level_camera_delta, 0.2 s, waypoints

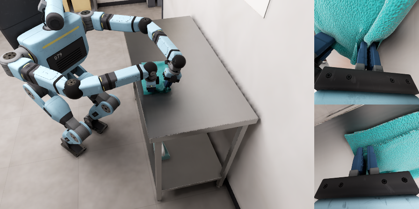R -50 962 1021, -2 99 15, -8 -15 99, 8. L 48 961 1055, -36 93 -6, 92 37 15, 5. Camera 1887, -1 73 68, 100 1 0

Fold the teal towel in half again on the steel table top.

R500497499500500500497 L500505500500500500495
